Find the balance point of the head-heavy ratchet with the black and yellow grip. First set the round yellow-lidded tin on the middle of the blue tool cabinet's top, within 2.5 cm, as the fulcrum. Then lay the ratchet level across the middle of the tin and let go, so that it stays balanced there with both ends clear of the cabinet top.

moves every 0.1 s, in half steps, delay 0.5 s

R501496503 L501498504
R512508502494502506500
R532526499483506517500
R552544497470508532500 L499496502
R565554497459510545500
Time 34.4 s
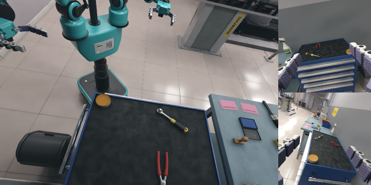C555 R420600365598507479481483403116e401534445 L551601444486507401401494514116e491529525

R569558497452508553500
R567560496450506559500 L501498504
R567560496449504561500
R567562496452502564500
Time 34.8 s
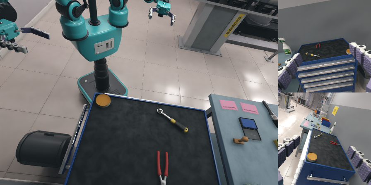C555 R422602364597510477480478404116e401533446 L551601444486507401401494514116e491529525

R567560496453498566500
R567560496455496567500
R565560495457492568500
R565560495459490568500
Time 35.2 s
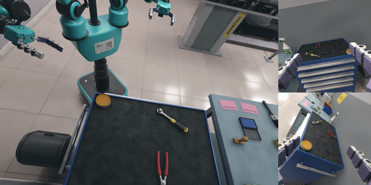C555 R433612363590529469487450414116e408531453 L551601444486507401401494513116e490529525

R563558495463486570500
R565558495467484571500
R565558495468480572500
R565558495473478571500
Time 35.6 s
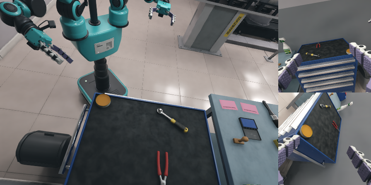C555 R446623362575552459513428432116e416529466 L551601444486507401401494513116e490529525

R566556493475476572500
R566554493479476571500
R568554494483474572500
R568554494487472572500
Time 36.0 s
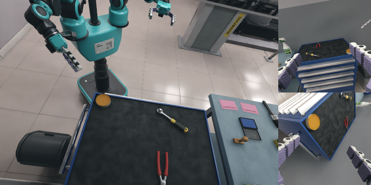C555 R455632361558567454542427446116e416529471 L551601444486507401401494513116e490529525

R566554493492470571500
R566556493496470571500
R564556493500470566500
R563554495503474558500
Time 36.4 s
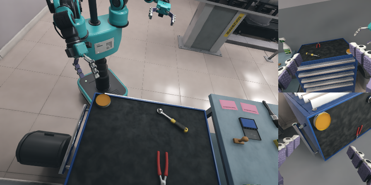C555 R465642359535579450574444462116e417529467 L551601444486507401401494513116e490529525

R552542497504480544500
R532526499
hold
hold
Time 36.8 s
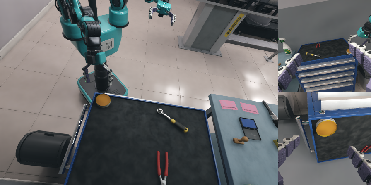C555 R478653358507587450596480480116e430532451 L551601444486507401401494513116e490529525

hold
R497496501500500500500
hold
hold
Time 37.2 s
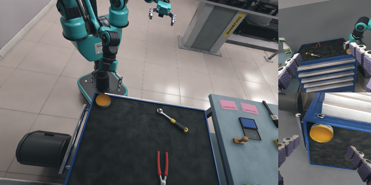C555 R484658357495587452599499488116e438536444 L551601444486507401401494513116e490529525

R498512489
R495536466
R493554453
R494562451
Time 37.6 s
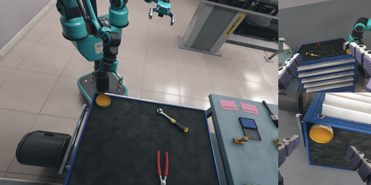C555 R484659357495587452599500488116e439536443 L551601444486507401401494513116e490529525

R496554465
R495542479
R495528490
R497514497
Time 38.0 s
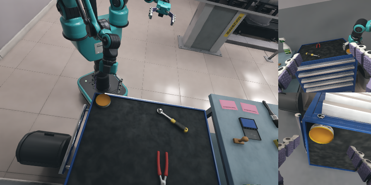C555 R484662355494587452599500488116e441537441 L551601444486507401401494513116e490529525

hold
hold
hold
hold
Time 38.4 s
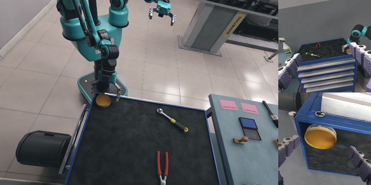C555 R483671349494587452599500488116e446543432 L551601444486507401401494513116e490529525

hold
hold
R497494501
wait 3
R499496502500500500460
R499496502500500500460
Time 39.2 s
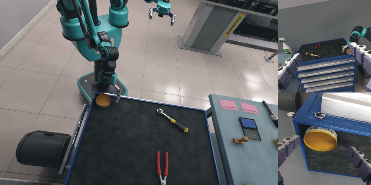C555 R483672348494587452599500488116e447544430 L551601444486507401401494513116e490529525

R499496502500500500460
R499498502500500500460
R499498502
hold
hold
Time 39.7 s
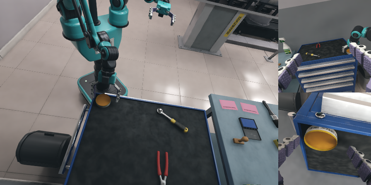C555 R483672349494587452599500488116e446544431 L551601444486507401401494513116e490529525

hold
R501476498
R506452494500500500500
R524426479500496500500
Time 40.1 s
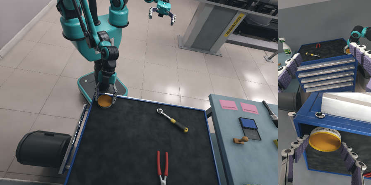C555 R483671349494587452599500488079e447544431 L551601444486507401401494513116e490529525

R547414462500488500500
R574426439498478499500
R594448425498468499500
R606472414498462499500
R610486411498460499500
R610492409498460499500
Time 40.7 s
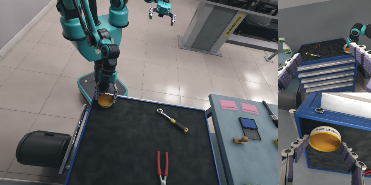C555 R485666347494588452599500488078e444542434 L551601444486507401401494514116e490529525

R610494409499458497500
R610496411499458497500
R611496412499458497500
R611498412497458497500
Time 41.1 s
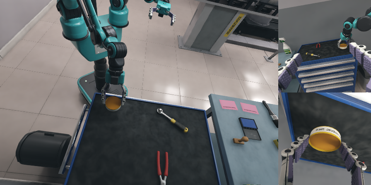C555 R500657335502588452600501505079e447544430 L551601444486507401401494513116e490529525

R612502410497458497500
R610512411497458497500
R604524416499460497500
R584538430499468497500
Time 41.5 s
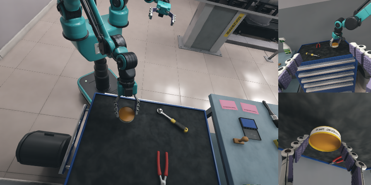C555 R515657322511588454597501525079e452551424 L551601444486507401401494513116e490529525

R563546448498476499500
R534536470
R515520486
R503506497499496497500
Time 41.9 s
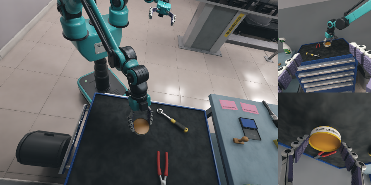C555 R536658306523588458588500548079e461569411 L551601444486507401401494513116e490529525

hold
hold
R497496501500500500500
R499498502
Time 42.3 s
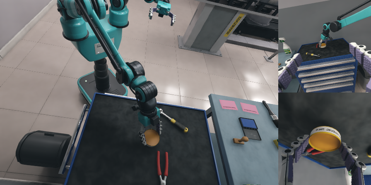C555 R546664298528588461581500559079e465582405 L551601444486507401401494513116e490529525

R499512502
R499528502
R500534500
R500530500
